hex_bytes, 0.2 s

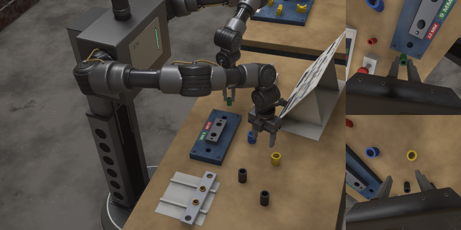R 219 1174 1153, 0 100 1, 73 0 -69, 62. L 119 1188 1421, 1 100 1, -97 0 24, 21. Base. Camera 1304, -6 66 75, 100 10 0

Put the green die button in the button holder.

7FF808800800800800701A698907F28018048A4FFF800800800
